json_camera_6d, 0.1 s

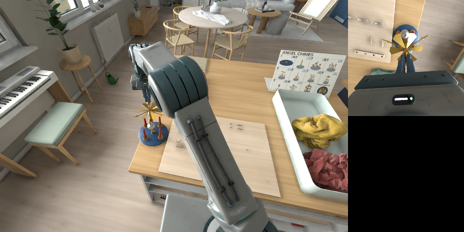R -126 -81 744, 0 67 74, -100 6 -5, 4. Base. Head 10 48. Camera 784, 0 -67 -74
{"arm": {"position": [-0.126, -0.081, 0.744], "rotation": [0.078, 0.738, -0.670, -0.997, 0.056, -0.053], "gripper": 0.004}, "base": [0.000, 0.000, 0.000], "head": [0.173, 0.839]}

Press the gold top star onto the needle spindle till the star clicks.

{"arm": {"position": [-0.126, -0.077, 0.747], "rotation": [0.078, 0.738, -0.671, -0.997, 0.057, -0.053], "gripper": 0.000}, "base": [0.000, 0.000, 0.000], "head": [0.173, 0.839]}
